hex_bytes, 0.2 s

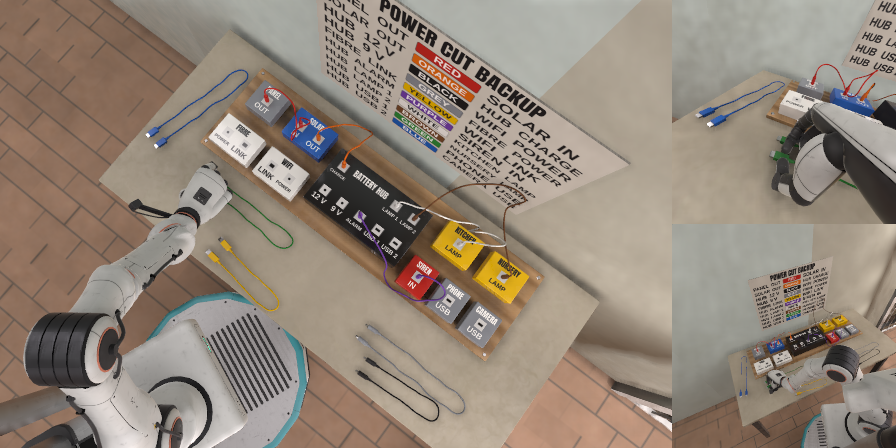R -380 1274 304, -27 92 27, 59 -6 80, 2, tips 24 50 154, 26 81 157, 9 64 89, -14 61 79, -31 59 72. Base. Camera 1277, 0 99 15, 100 0 0

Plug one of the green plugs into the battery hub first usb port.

81F8037B6800800800FEF8007EC808800818809800800800800800800800800800800800800
